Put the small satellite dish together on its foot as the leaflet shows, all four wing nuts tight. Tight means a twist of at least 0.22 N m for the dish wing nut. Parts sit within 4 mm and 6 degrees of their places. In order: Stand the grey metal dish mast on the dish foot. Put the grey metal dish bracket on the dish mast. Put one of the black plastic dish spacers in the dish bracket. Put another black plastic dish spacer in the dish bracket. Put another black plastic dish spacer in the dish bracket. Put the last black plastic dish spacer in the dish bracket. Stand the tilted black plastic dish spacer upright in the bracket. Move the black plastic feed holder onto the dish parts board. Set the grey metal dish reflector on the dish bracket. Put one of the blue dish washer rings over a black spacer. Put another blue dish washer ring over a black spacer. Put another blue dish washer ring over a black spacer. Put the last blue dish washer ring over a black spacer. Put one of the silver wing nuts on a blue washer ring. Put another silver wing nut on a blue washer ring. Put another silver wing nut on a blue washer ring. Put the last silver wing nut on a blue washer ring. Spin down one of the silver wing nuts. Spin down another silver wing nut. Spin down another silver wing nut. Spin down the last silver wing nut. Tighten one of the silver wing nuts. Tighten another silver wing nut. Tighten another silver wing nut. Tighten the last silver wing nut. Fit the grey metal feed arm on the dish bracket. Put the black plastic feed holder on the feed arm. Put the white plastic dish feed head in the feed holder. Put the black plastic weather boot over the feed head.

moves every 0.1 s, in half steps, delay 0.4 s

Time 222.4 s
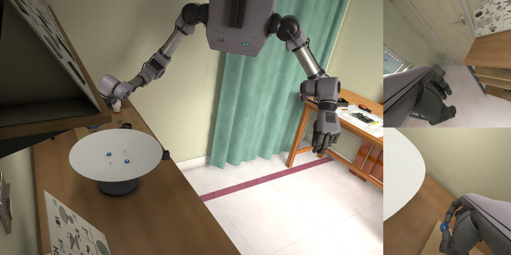C530 R403678540508599507413511452006t515530609i522558609m505543567r488541561l473539554e463630620 L626637468500600500513500599023t515472624i522434625m505434625r489460566l473462560e667619559

R558486391495488502500
R556494391494488504500
R557502389492488505500
R557510389492488505500
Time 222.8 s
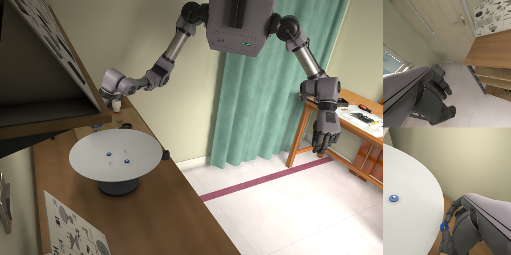C530 R414665519507599508417510445005t515531609i522558610m505543567r488541560l473539554e470632601 L626637467500600500512500599023t515472624i522434625m505434625r489460566l473462560e667619559

R551522393492490505500
R541532408493490506500
R525544445494494504500
R511548476
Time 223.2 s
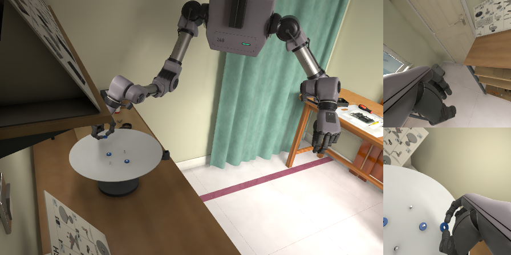C530 R426664495504600504422506437005t515531609i522558610m505543567r488541560l473539554e482629580 L627637467500600500512500599023t515472624i522434625m505434625r489460566l473462560e667619559

R501534498497500501500
hold
hold
hold
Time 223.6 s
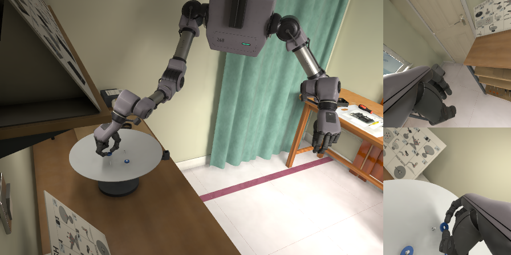C530 R434672478501600501426501433005t515531609i522558610m505543567r488541560l473539554e489623567 L627637467500600500512500599023t515472624i522434625m505434625r489460566l473462560e667619559

hold
hold
R501502496505500498500
R503506493510500497500
R504506489510500495500
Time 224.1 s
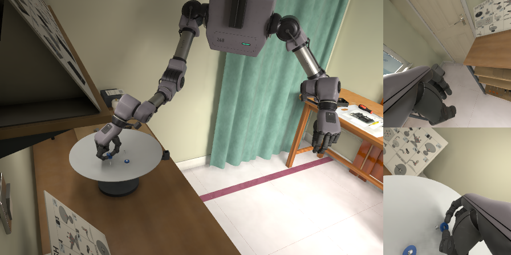C530 R434674478500600500426500433005t515531609i522558610m505543567r488541560l473539554e489623567 L627637467500600500513500599023t515472624i522434625m505434625r489460566l473462560e667619559

R505506491510500495500
R505506493508500496500
R504506495505500498500
R501504498
